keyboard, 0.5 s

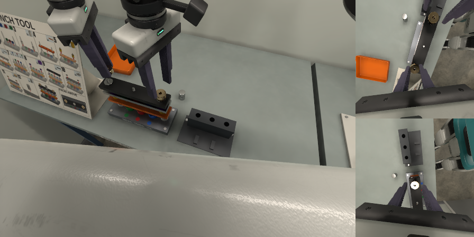R -47 302 259, 1 100 -1, -57 0 -82, 52. L -208 306 329, 0 100 0, 9 0 -100, 31. Base. Head 5 62. Camera 508, 0 88 47, 100 0 0

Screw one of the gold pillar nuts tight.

R> a2 f1 L> a12 f5 s5 q1 x10
